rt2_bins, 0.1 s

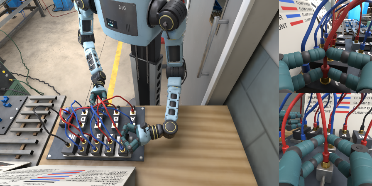R 405 29 933, 74 67 1, 67 -74 4, 2, tips 18 -8 132, 19 10 132, -19 12 131, -19 -11 131. L 493 226 947, 67 -74 -2, -74 -67 0, 0, tips 19 8 109, 19 -8 107, -19 -11 108, -19 11 108. Base. Camera 670 483 1591, -52 -38 -77, -53 84 -6

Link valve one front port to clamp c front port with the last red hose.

0 128 128 128 128 128 128 169 128 114 130 128 145 132 128 144 132 128 112 132 128 128 128 128 128 128 217 128 134 130 128 121 131 128 121 131 128 135 131 128 128 128
